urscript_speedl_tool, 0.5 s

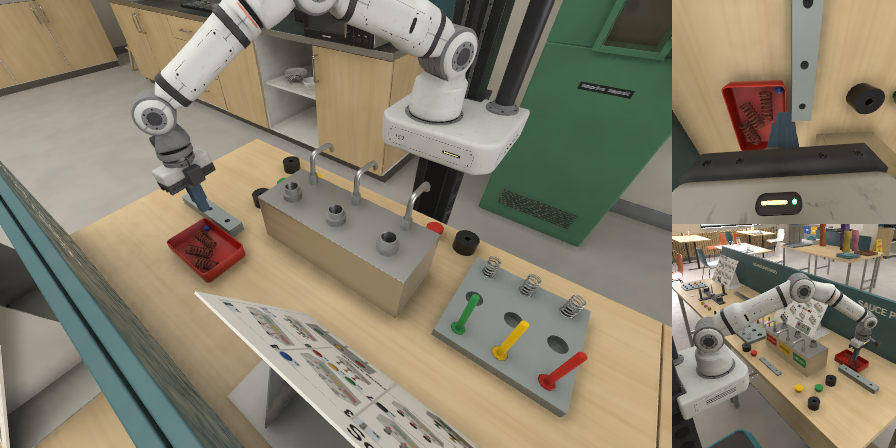R -324 461 540, 9 99 -5, 59 -1 81, 0. Base. Camera 556, -1 70 72, 100 2 0

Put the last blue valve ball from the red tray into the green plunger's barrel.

speedl(in_tool([0.030, -0.018, 0.069, 0.02, 0.16, 0.09]), a=5)
rq_move(255)
set_base([0.000, 0.000, 0.000])
